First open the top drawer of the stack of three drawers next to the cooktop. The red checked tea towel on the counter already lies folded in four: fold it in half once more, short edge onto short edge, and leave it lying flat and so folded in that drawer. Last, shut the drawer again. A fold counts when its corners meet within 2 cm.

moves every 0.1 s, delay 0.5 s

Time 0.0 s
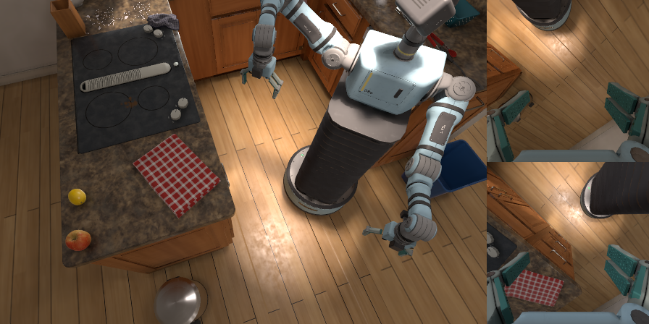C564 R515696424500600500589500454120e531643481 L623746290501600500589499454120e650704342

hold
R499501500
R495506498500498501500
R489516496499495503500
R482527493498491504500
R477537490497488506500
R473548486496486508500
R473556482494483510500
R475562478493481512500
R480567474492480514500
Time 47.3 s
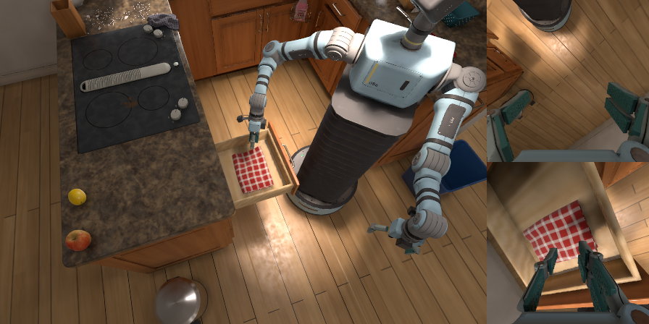C564 R510776411493595470520531593037e534709485 L623736290501600500589499454120e650694342

R490504489501515494500
R489504486502516493500
R489504486502517493500
R489503486502517493500
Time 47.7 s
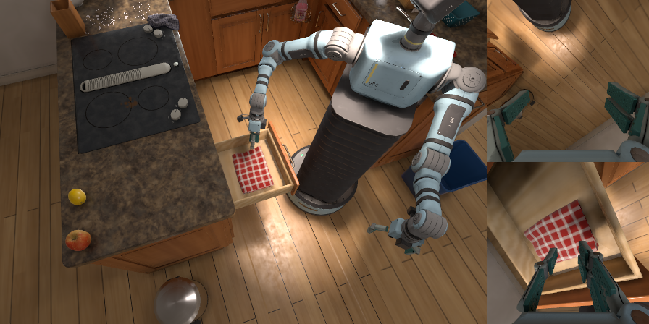C564 R510776411494595470521531593037e533709485 L623736290501600500589499454120e650694342

R490503486503517494500
R490503486503518493500
R490503486503518493500
R490503486503518493500
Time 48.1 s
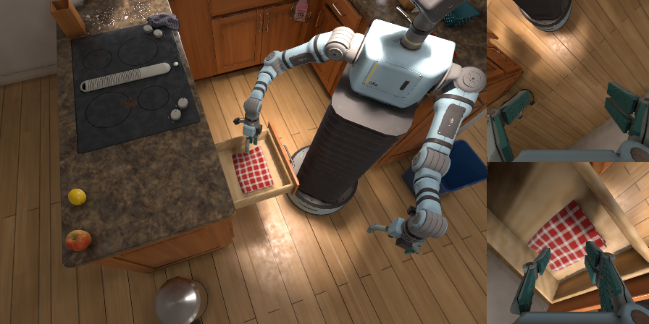C564 R506778406498596473543525587061e535716477 L623736290501600499589499454120e650694342

R490503486504517494500
R491503486504517494500
R492502486504517494500
R492501486504517494500
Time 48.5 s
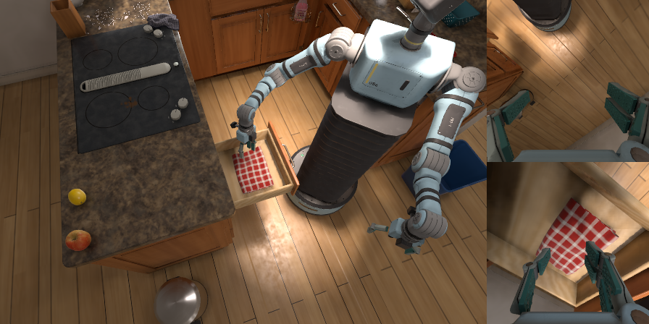C564 R501780401503597477566515573061e535722465 L623736290501600499589499454120e650694342

R493501486504518494500
R493500487504517495500
R494499488503515496500
R496499490502511497500
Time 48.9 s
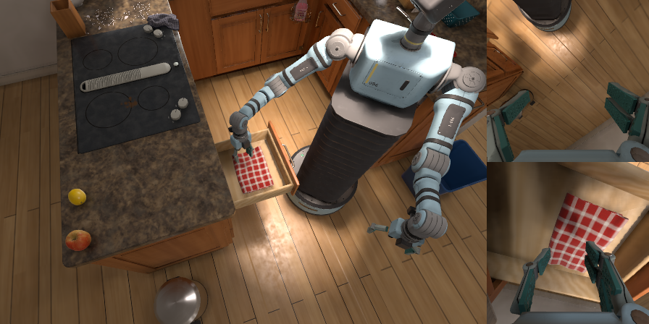C564 R498781395509598481583503555061e535722451 L623736290501600499589499454120e650694342

R497499495502506499500
hold
R500500501500501500500
hold
